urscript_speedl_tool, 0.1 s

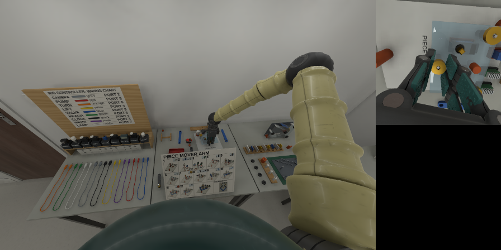R 176 784 611, 0 100 0, 5 0 100, 22. Base. Head -5 45. Camera 854, 0 71 71, 100 0 0

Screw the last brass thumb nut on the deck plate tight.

speedl(in_tool([0.000, 0.000, 0.000, 0.01, 0.01, 0.95]), a=5)
rq_move(219)
set_base([0.000, 0.000, 0.00])
set_head([0.00, 0.00])
